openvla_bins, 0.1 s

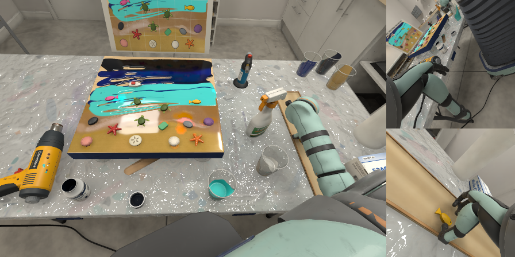R 431 41 721, 0 56 83, 100 5 -4, 31, tips 12 10 91, 13 70 92, 5 36 62. L -587 346 348, 1 60 80, -66 61 -45, 81, tips 13 16 100, 18 -95 101, 3 -95 102. Base. Head -25 50. Camera 610, 5 -56 -83

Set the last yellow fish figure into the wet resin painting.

128 129 129 128 128 128 97 128 128 128 128 128 128 128 128 128 128 128 128 128 128 128 255 128 128 128 128 128 128 128 128 128 128 128 128 128 128
